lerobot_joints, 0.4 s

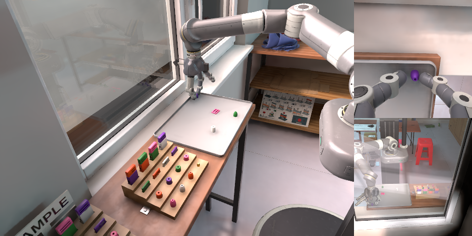R joints 61 79 85 85 133 -105 -28, 655 -199 31, 0 -3 -100, -9 -100 3, 20, tips 0 -23 176, 30 125 157, 0 21 178, -30 125 157. Torso joints 730. Camera 271 692 552, 40 -72 -56, -90 -44 -8
{"j1.pos": 60.7, "j2.pos": 78.7, "j3.pos": 84.8, "j4.pos": 85.0, "j5.pos": 133.4, "j6.pos": -104.9, "j7.pos": -28.4, "grip.pos": 13, "thumb_x.pos": 0.0, "thumb_y.pos": -22.8, "thumb_z.pos": 176.2, "index_x.pos": 30.3, "index_y.pos": 124.9, "index_z.pos": 156.6, "middle_x.pos": 0.0, "middle_y.pos": 20.7, "middle_z.pos": 178.1, "ring_x.pos": -30.3, "ring_y.pos": 124.5, "ring_z.pos": 157.2, "t1.pos": 730.0}

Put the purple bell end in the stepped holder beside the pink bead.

{"j1.pos": 61.0, "j2.pos": 79.0, "j3.pos": 84.9, "j4.pos": 84.9, "j5.pos": 133.3, "j6.pos": -104.8, "j7.pos": -28.9, "grip.pos": 13, "thumb_x.pos": 0.0, "thumb_y.pos": -22.1, "thumb_z.pos": 176.1, "index_x.pos": 30.3, "index_y.pos": 125.5, "index_z.pos": 155.9, "middle_x.pos": 0.0, "middle_y.pos": 20.7, "middle_z.pos": 178.0, "ring_x.pos": -30.3, "ring_y.pos": 123.9, "ring_z.pos": 157.6, "t1.pos": 730.0}
